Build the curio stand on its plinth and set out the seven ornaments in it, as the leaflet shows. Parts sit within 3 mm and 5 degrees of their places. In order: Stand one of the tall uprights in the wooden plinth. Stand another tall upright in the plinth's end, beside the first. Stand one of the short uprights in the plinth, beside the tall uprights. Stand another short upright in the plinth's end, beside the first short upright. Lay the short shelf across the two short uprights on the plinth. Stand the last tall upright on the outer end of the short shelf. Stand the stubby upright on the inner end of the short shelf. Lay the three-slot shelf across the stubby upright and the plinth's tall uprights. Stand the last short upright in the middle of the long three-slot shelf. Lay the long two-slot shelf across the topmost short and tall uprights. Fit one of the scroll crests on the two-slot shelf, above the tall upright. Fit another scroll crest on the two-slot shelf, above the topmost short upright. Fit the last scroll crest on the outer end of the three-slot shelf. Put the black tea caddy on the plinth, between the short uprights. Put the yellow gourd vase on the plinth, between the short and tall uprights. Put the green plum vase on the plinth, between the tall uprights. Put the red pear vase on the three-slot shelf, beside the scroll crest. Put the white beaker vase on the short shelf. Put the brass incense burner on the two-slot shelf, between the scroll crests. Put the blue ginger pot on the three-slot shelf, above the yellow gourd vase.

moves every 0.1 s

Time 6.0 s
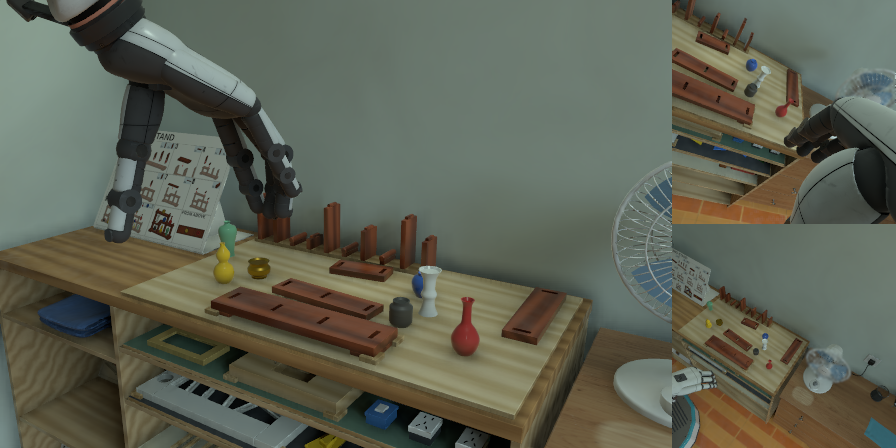C516 R465543399500600501576500565136t521485675i530648677m506649678r482650673l460647646e350457413

hold
B503497503
B510490510
R501500500 B519481520
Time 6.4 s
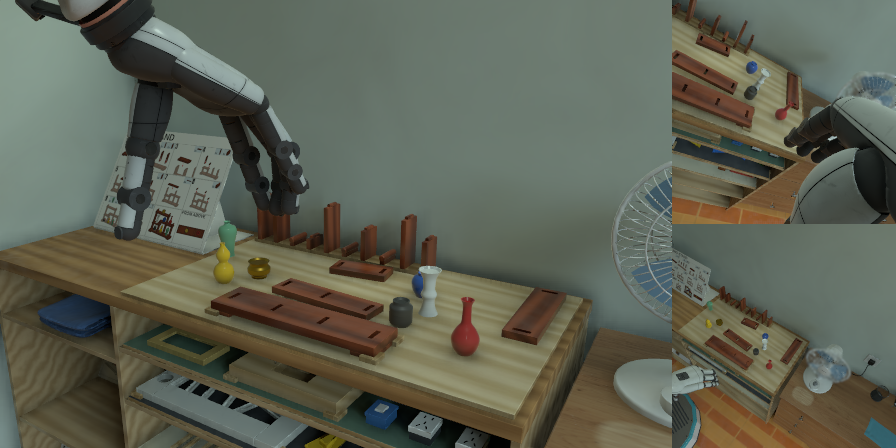C516 R469542402500600501575499566136t521485675i530648677m506649678r482650673l460647646e353457413

B528473530
B537466538
R502501501 B542461544
B545459547
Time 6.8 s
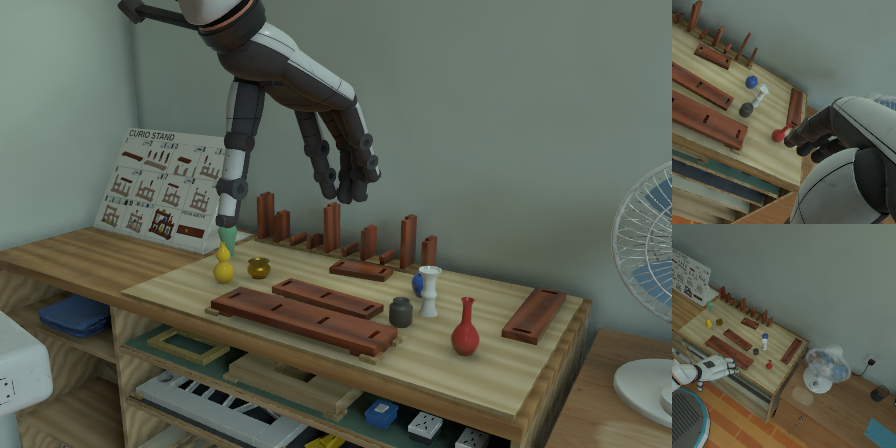C516 R491543417500600501567500575136t521485675i530648677m506649678r482650673l460647646e372457414

B545459548
B544460546
B539463541
B533468536
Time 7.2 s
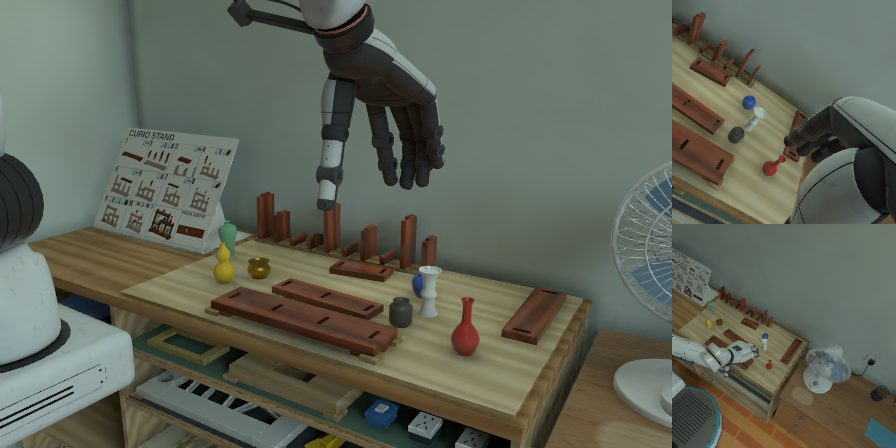C516 R513543436499600500556500583136t521485675i530648677m506649678r482650673l460647646e396457418

B525476527
B517485518
B507494507
hold
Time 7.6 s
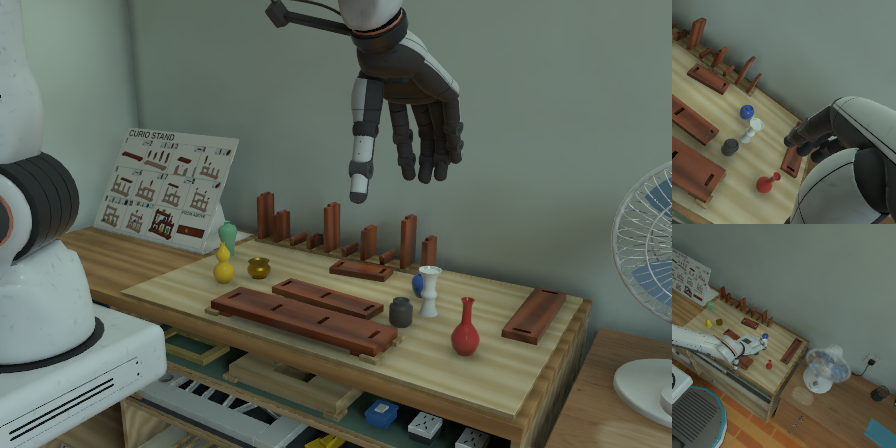C516 R519543444499600500552500585136t521485675i530648677m506649678r482650673l460647646e406457421

hold
hold
hold
hold
hold
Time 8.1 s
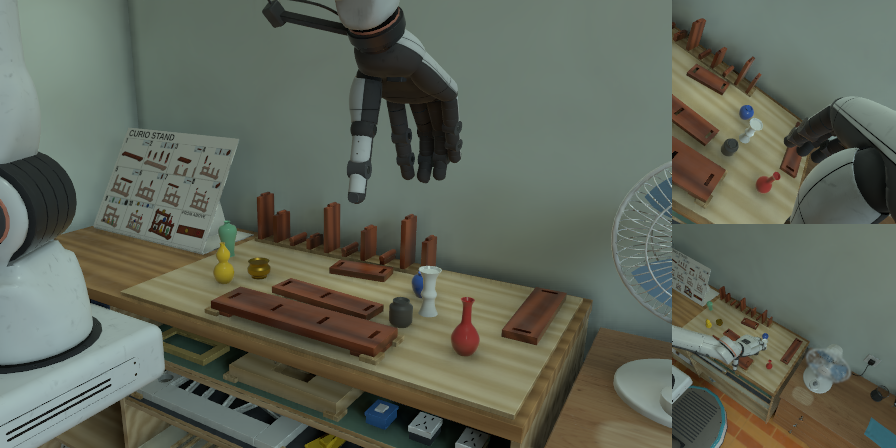C516 R519543443500600500552500585136t521485675i530648677m506649678r482650673l460647646e406457421

R499501500
R499506500e500506500
R500513500e500514500
R500519500e500520500
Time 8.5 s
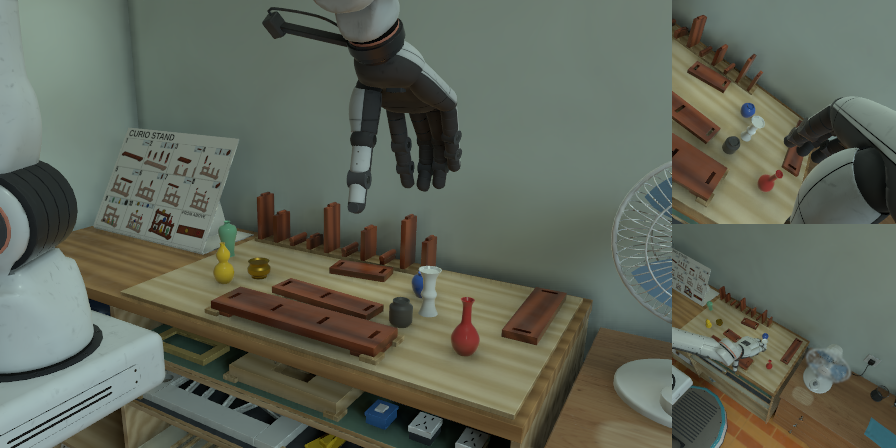C516 R519547443500600500553500585136t521485675i530648677m506649678r482650673l460647646e406460421

R500524500e501522500
R499527500e501522500
R499524500e500521500
R499520500e500521500
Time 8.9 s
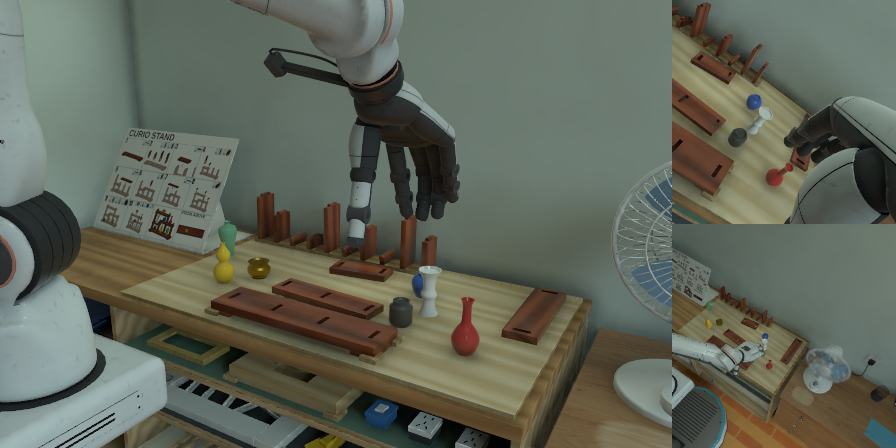C516 R519558443499600500552500585136t521485675i530648677m506649678r482650673l460647646e406470421

R500518500e499521500
R500521501e500521500
R499521501e500520500
R499519500e500520500
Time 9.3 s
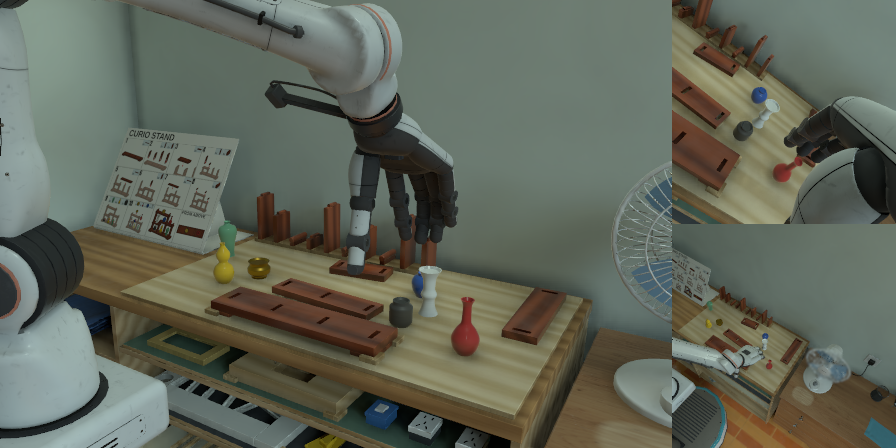C516 R519567444499600500552500585136t521485675i530648677m506649678r482650673l460647646e406479421

R500518500e499520500
R500519500e500520500
R499520500e500520500
R499517500e499520500
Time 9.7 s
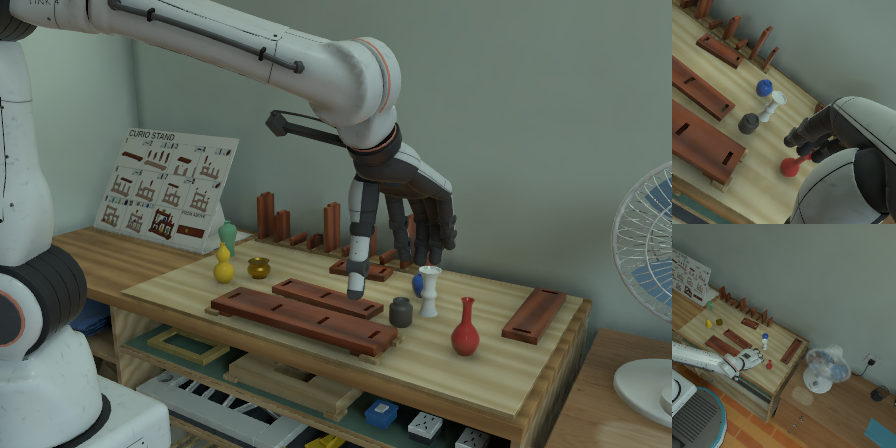C516 R519575443500600500552500585136t521485675i530648677m506649678r482650673l460647646e406487421

R499512500e498520500
R500505500
hold
hold
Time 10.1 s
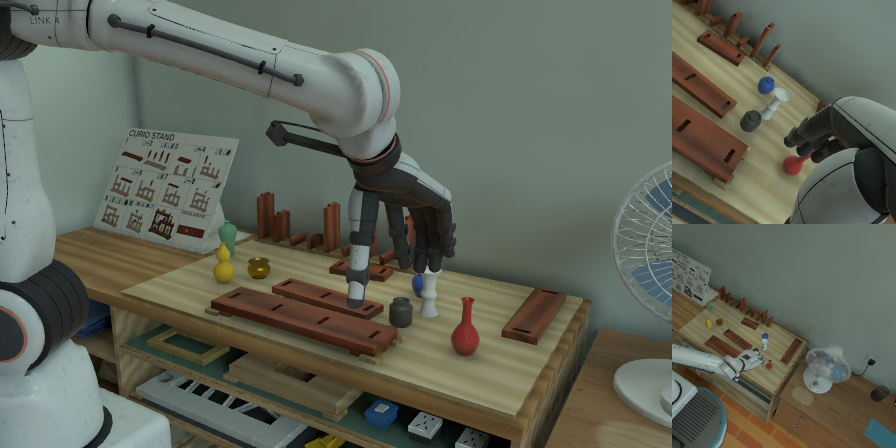C516 R519577443500600501552500585136t521485675i530648677m506649678r482650673l460647646e405492421

hold
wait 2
Ri499500500m500495500r500499500
Ri496500500m500466495r500478502l501493503
Ri494500500m501428470r500439488l503462509
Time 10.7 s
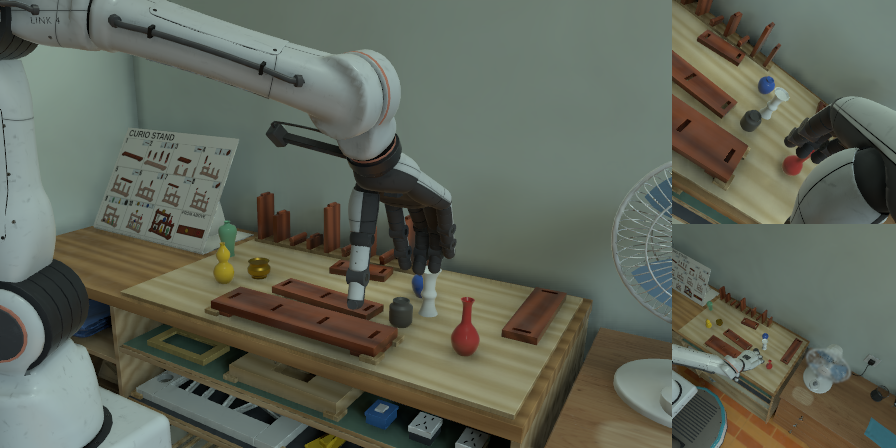C516 R519578443500600500552500585136t521485675i528648677m506638677r482644673l460645647e406492421

Ri493500499m502428443r503413448l509419487
Rm503455440r504435425l509418448
Rm502484465r502473443l505453435
Rm501496488r501497476l501491458
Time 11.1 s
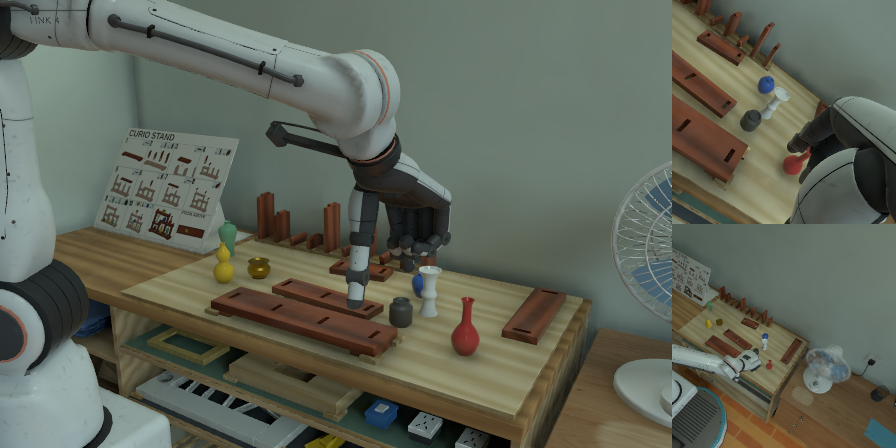C516 R519577443500600500553500585098t521484675i522643678m508564613r486556603l469553603e405492421

Rm500498492l501503483
Rt500501500i500503499r501501494l501502493
R496499503t500502501r500500497l501500497
R492499507t500503501i500502500r500500497l500500498
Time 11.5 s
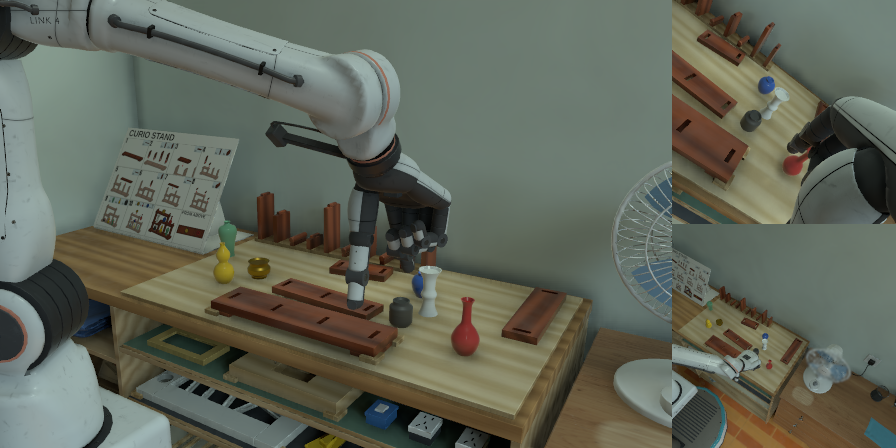C516 R519577444500600501552500585096t522485675i522643678m508562605r486556595l470556585e405492421

R487498513501500499500r500501498
R482497519t500501500i499500500r500501498
R476496524501500499500t500502500i500499500
R472496528502500499500t500502501i500497501
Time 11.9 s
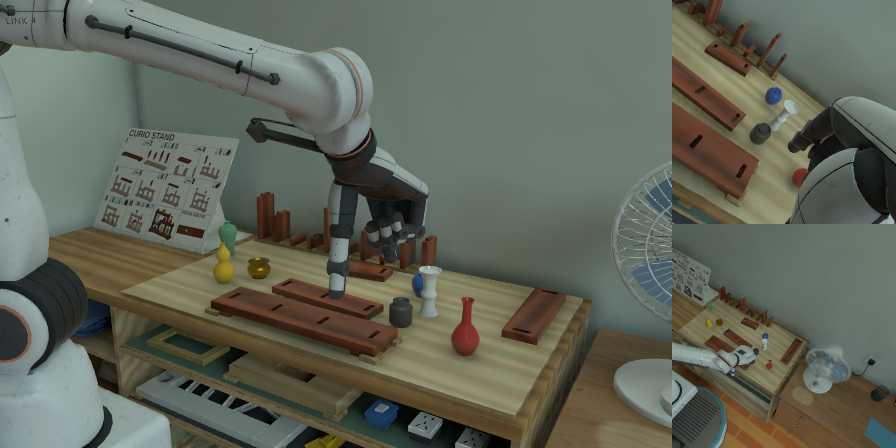C516 R511577452501600501553498585093t522488676i521644678m508562605r486557594l470556584e396493421

R471495529503500499500t500503501
R471495530t500503500i500497500
R471495530502500499500t500505501i500495501
R472494530502500499500t500499500i500500499
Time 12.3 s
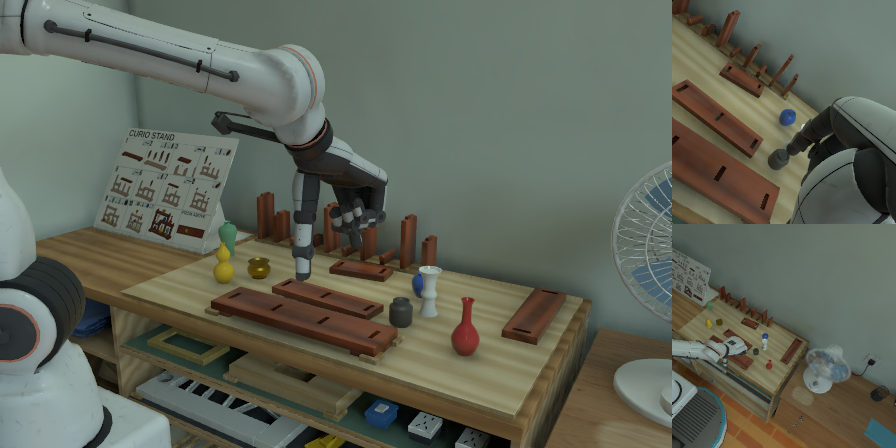C516 R499575465503600504553495585087t522492677i521639678m508562605r486557594l470556584e383495418

R476495525502500499500t500501500i500499500
R487497514502500500500t500509501i500492501m500500498r500500498l501500498
Rt500502499i500499500m501500500r499500500l501500500
Rt500502501i500495501r500500499
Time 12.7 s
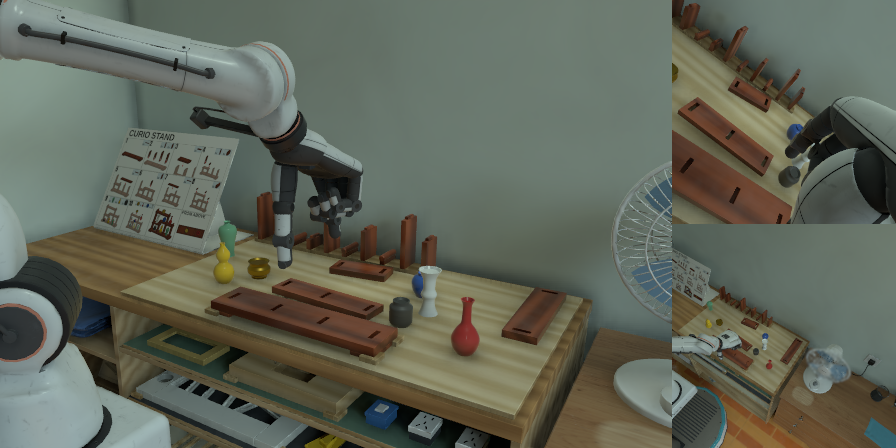C516 R492573471504600505553493585078t522498678i521634679m509562604r486557593l470556583e378497414

Rt500496499i500504499m500500501r500500501
R500500500l500500501
Rt500498499i500505499
R501500504
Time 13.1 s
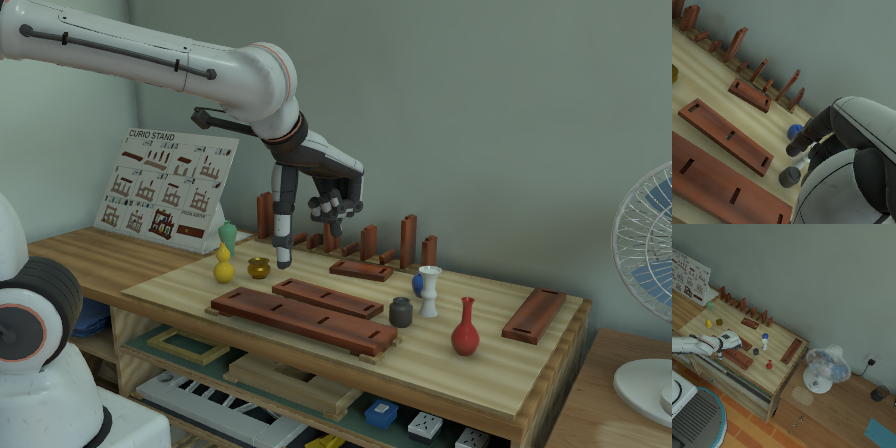C516 R492573471503600506553493585084t522494677i521638678m509562605r486557594l470556585e378497414

R503499510i500501500
R506499517
R509499524t500501500i500498500
R510497532500501500500t500503501i500496501
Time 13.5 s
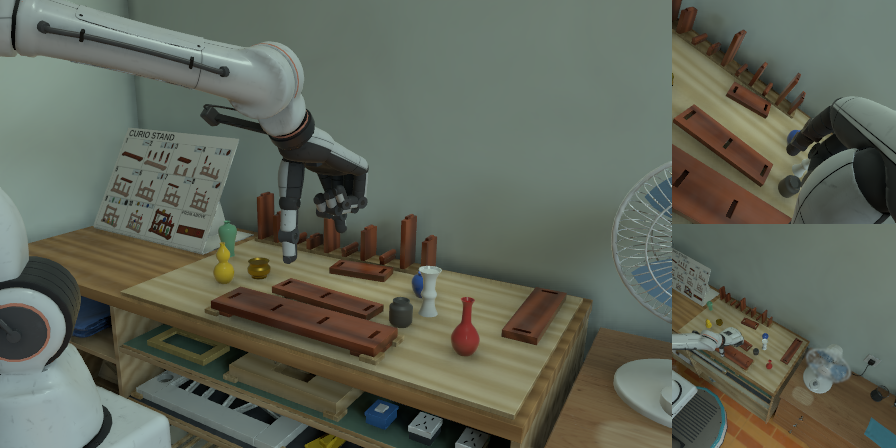C516 R495573479503600506553494585085t522494677i521639678m509562605r486557594l470556585e383495414

R510497537t500501500i500499500
R506497539500501500500t500502500i500498500
R500497538t500508501i500491501m500500497r500501497l500500498
R492496538t500501500i500499500m500500501r500501500l501500500
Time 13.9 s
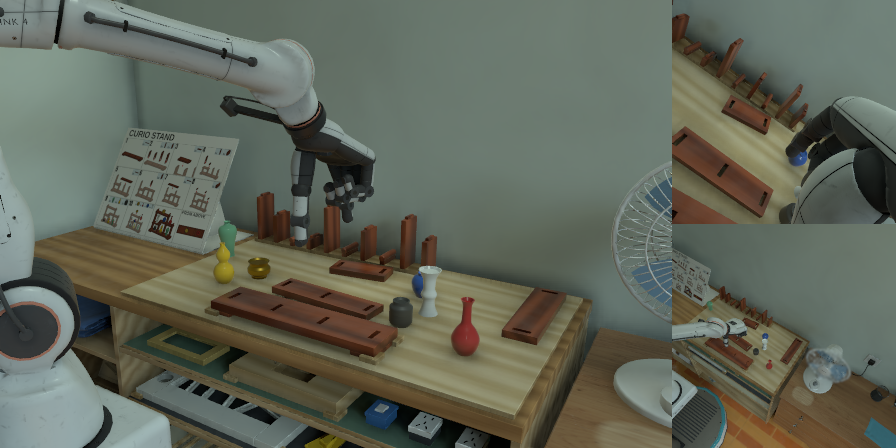C516 R497572495501600504554496584079t522497677i521634679m509562604r486557593l470556584e393493414

R485495537502500499500t500505501i500495501m500500499r500500499l501500499
R480495536503500498500t500496499i500504499m500500502r500500502l500500501
R478495536t500499500i500501500r500500501
R477496535t500508501i500492501m500500498r500500498l500500498
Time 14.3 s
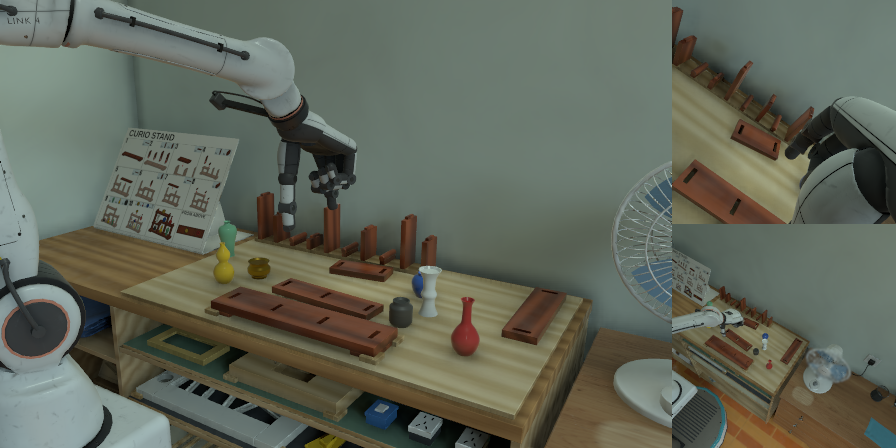C516 R490570511503600505554494584078t522498677i521634679m509562605r486557594l469556584e395493413

R477497536502500500500t500501499i500498499m500500501r500499500l501500500
R476498534503499499500t500500499i500500499m500500501r500500501
R474498532t500498499i500503499
R470498527503500499500t500502500i500497500m500500499r500501500
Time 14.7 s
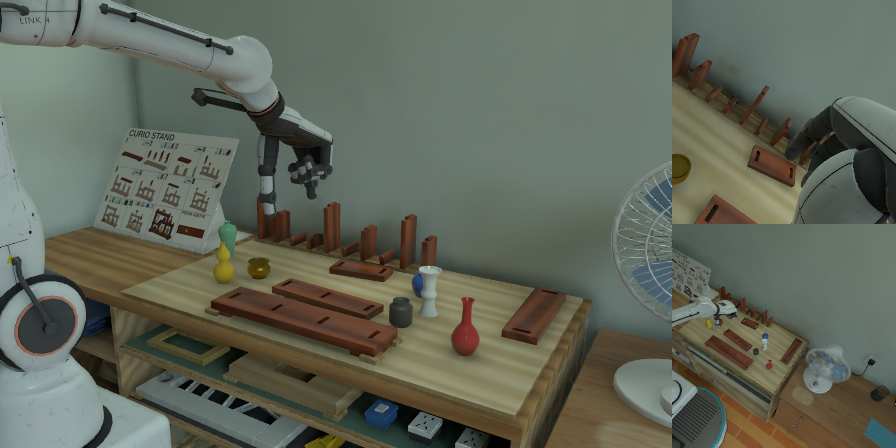C516 R479570526504600507554492584074t522500677i521631678m509562606r486557594l470556584e398493413

R467498523503500499500t499500500i500499500m500500499
R463498521503500499500t500501500i500498500
R463498521503500499500t500509500i500492500m500500498r500500497l500500498
R463497521504499499500t500502500i500499500m500500501r500499500l500500501
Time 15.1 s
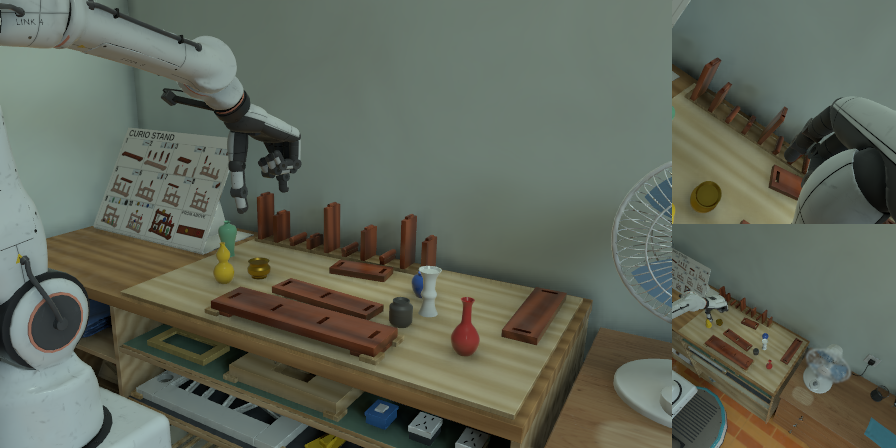C516 R464569536507599510554488583069t522504677i521626678m509562604r486558593l470556584e399493409

R463498520503499499500t500504500i500496500m500500501l501500500
R467498518503500499500t500498500i500504500l500500501
R473498514i500502500
R481498509502500500500t500499500
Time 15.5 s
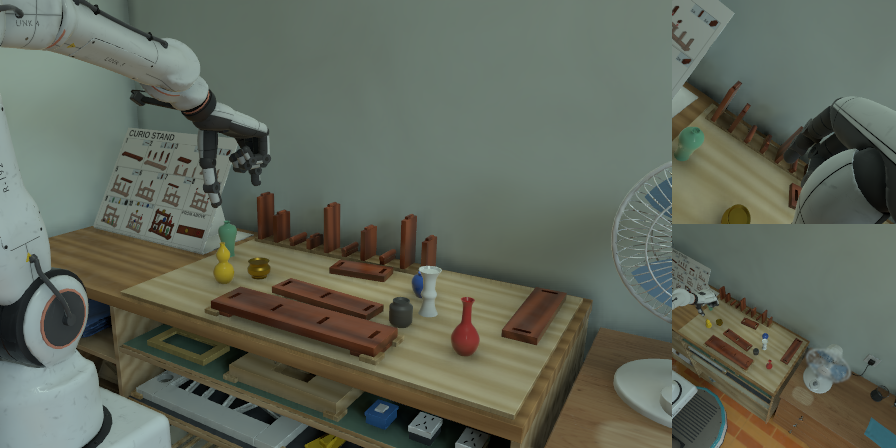C516 R450568544509599514554483583067t522506677i521627678m509562605r486557593l470555584e401493408

R487498506
R493499503
hold
hold
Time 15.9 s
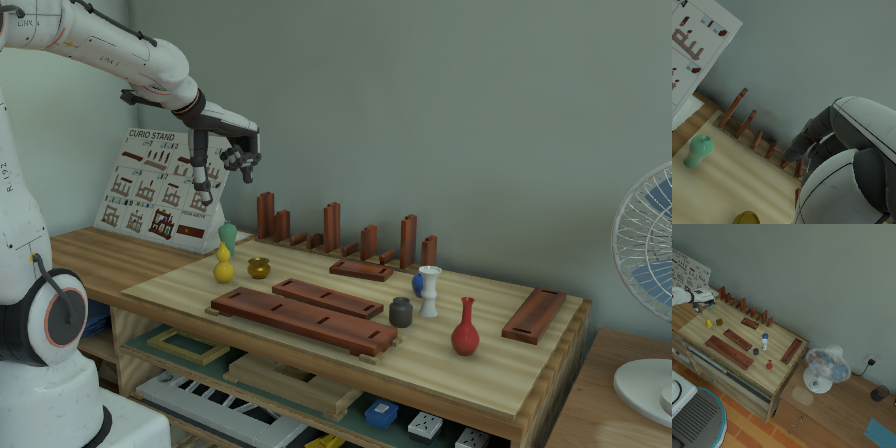C516 R446568546509598515554482583067t522506677i521627678m509562605r486557593l470555585e402493408

hold
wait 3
R501499499
hold
hold
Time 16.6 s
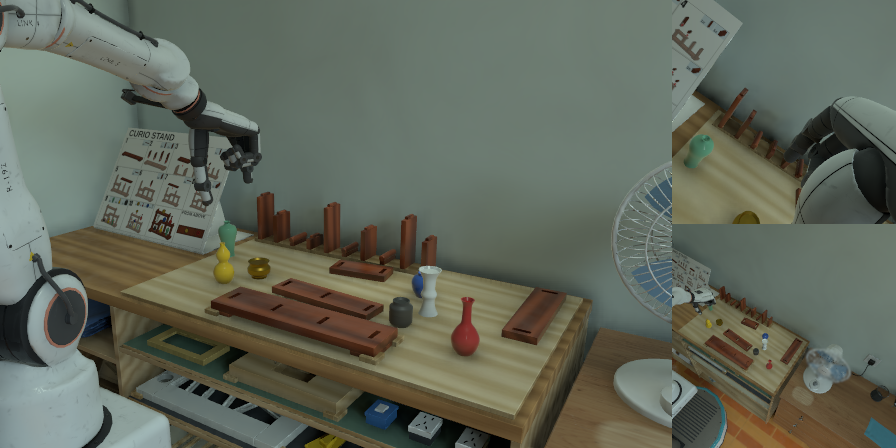C516 R446568546509598515553483583067t522506677i521627678m509562605r486557593l470555585e402493408

hold
R495499501
R489499504501500499500t500501500i500499500
R482499507502499498500t500502500i500497500
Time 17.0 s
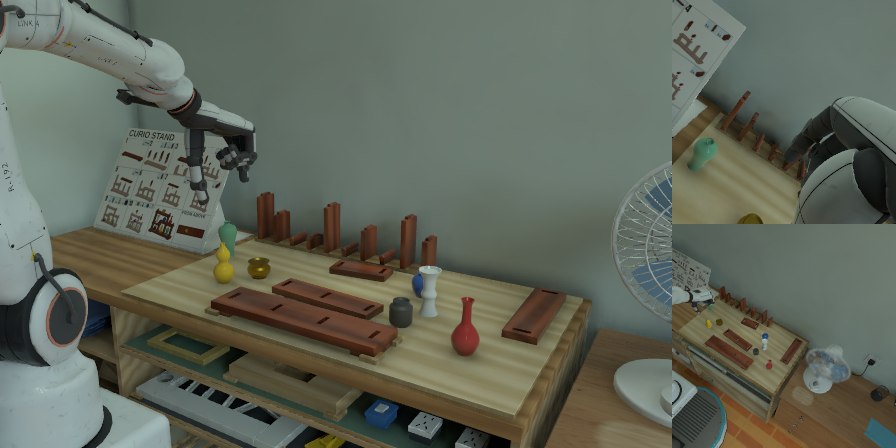C516 R443567547510598516553481583067t522506677i521627678m509562605r486557593l470555585e402493408

R476499511503499498500t500509500i500491500m500500497r500501497l501500497
R470498515503500499500t500499500i500501500m500500501r500501500l501500500
R466499517503500498500t500507500i500493500m500500498r500501499l500500499
R464499519504500498500t500498500i500503500m500500502r500500502l500500502
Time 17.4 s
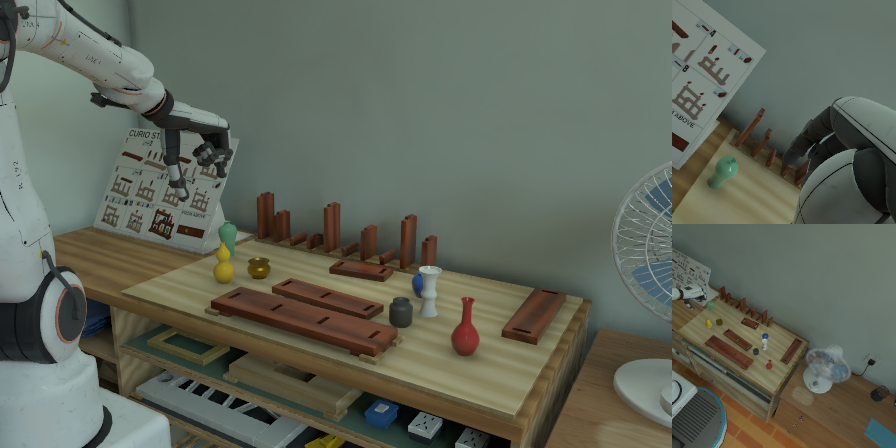C516 R430567554513597521552476582059t522511677i521620678m509562604r486558592l470556584e404493410

R463499519504500498500i500501500
R463499519504499498500t500498500i500503500
R463499519504499498500
R463500518504499498500t500504500i500495500m500500499r499500499l500500499
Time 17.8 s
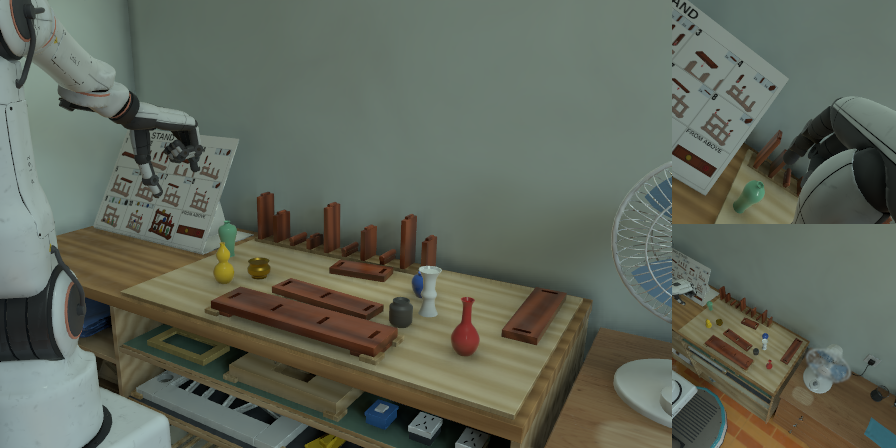C516 R414566563517595526551469580061t522510677i521623678m509562606r486557594l470555585e405492417

R463501518504499499500t500500499i500499500m500500499r499500500l501500500
R462500519504499499500t500503500i500497500
R463499519503500498500t500510500i501490500m500500496r500501496l500501497
R463499519504500498500t500502500i500499500m500500501r501500500l500500499
